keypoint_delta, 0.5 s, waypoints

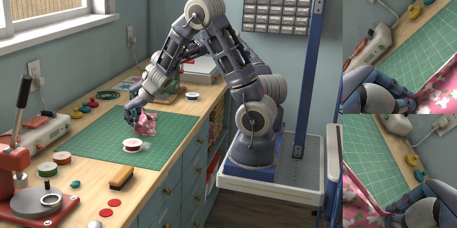R -139 604 1620, -1 100 0, -100 -1 -3, 0, tips 12 30 105, 21 38 104, 6 40 105, -8 36 47. L -138 603 1419, -1 100 -1, 100 1 3, 0, tips 15 -31 105, 20 -40 105, 5 -38 104, -8 -36 47. Camera 1533, 1 37 93, 100 -1 0

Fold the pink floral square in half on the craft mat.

R553435502501500499501500500t503526489i494491496m498490494r500499501 L555436500498501500498500500t501476490i497511495m499507496r500500500
